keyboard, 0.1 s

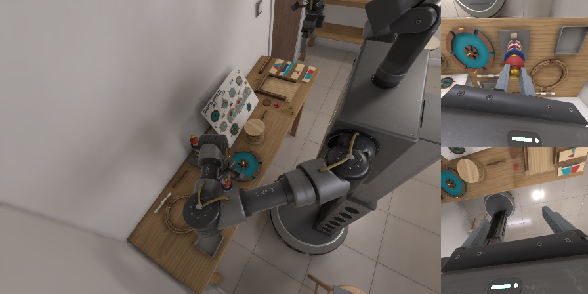R 307 615 910, 0 100 0, 49 0 87, 110. L -100 878 383, -1 100 1, -71 0 -71, 21. Base. Camera 1118, -12 84 53, 99 14 0

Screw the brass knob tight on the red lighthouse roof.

L> e11 x11
